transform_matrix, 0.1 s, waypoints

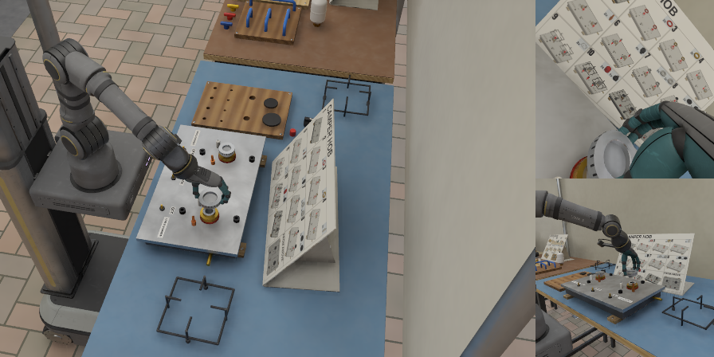R 449 -142 114, 0 1 -100, 100 2 0, 51, tips 13 5 104, 20 69 105, 5 70 105. Base. Camera 713 -1008 1229, -9 65 -76, 98 17 3
matrix: -0.019 1.000 0.000 0.449 1.000 0.019 0.007 -0.142 0.007 0.000 -1.000 0.114; gripper: 0.051; thumb: 0.013 0.005 0.104; index: 0.020 0.069 0.105; middle: 0.005 0.070 0.105
base: 0.000 0.000 0.000

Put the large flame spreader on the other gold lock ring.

matrix: -0.023 1.000 0.000 0.449 1.000 0.023 0.003 -0.150 0.003 0.000 -1.000 0.098; gripper: 0.037; thumb: 0.014 0.019 0.104; index: 0.019 0.063 0.105; middle: 0.005 0.064 0.104
base: 0.000 -0.001 0.001
